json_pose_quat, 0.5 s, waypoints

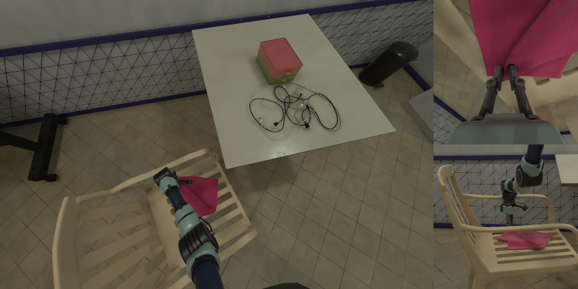R 394 195 463, 0 0 -100, -98 22 0, 15. Base. Camera 255 -11 1345, 36 -7 -93, -20 -98 0
{"arm": {"position": [0.394, 0.195, 0.463], "rotation": [0.001, 0.626, -0.780, 0.000], "gripper": 0.015}, "base": [0.000, 0.000, 0.000]}

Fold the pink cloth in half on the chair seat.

{"arm": {"position": [0.385, 0.194, 0.491], "rotation": [0.001, 0.620, -0.785, 0.000], "gripper": 0.033}}
